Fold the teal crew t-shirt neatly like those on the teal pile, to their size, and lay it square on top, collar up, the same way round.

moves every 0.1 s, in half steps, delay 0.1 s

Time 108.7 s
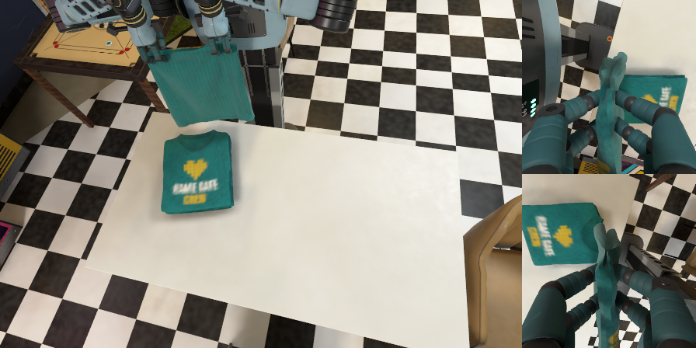C564 R402648423499600508496492600003t519490628i519509628m481510629r481491629e338625448 L452646426498600508505508400004t518510628i519490628m481490628r481510628e522601398

B498456504
B498461504
B499467503
B499473503
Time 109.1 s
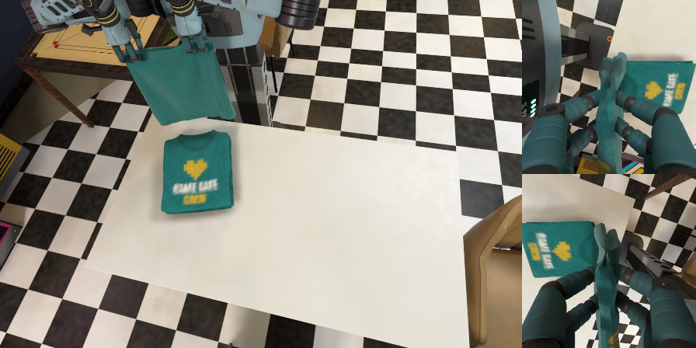C564 R385648426499600508494492599003t519490628i519509628m481510629r481491629e322625450 L435647429498600508507508401004t518510628i519490628m481490628r481510628e507601402

B499479502
B499486501
B500493500
hold
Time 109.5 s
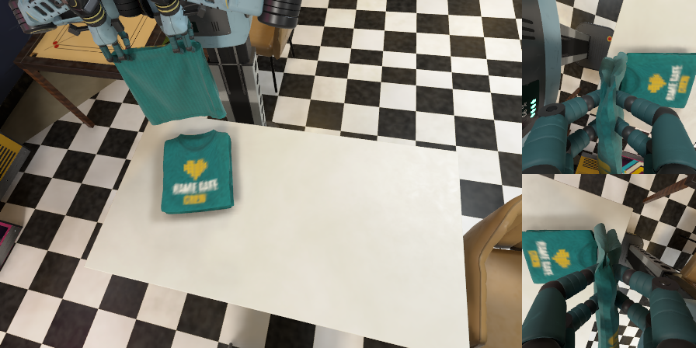C564 R378648427499600508494492599003t519490628i519509628m481510629r481491629e316625451 L428646431498600508507508401004t518510628i519490628m481490628r481510628e501601403

hold
hold
hold
hold
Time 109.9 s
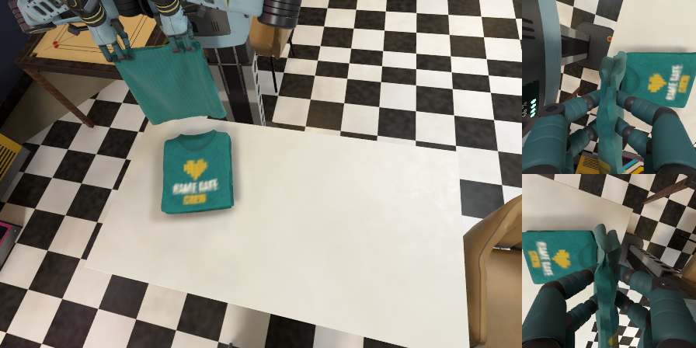C564 R378647426499600508494492599003t519490628i519509628m481510629r481491629e316625451 L429646430497600508507508401004t518510628i519490628m481490628r481510628e501601403

hold
hold
hold
hold
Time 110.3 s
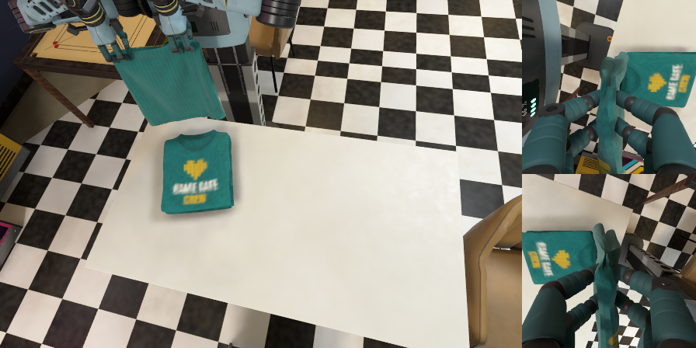C564 R378648427499600508494492599003t519490628i519509628m481510629r481491629e316625451 L428646431497600508507508401004t518510628i519490628m481490628r481510628e501601403

hold
hold
hold
hold
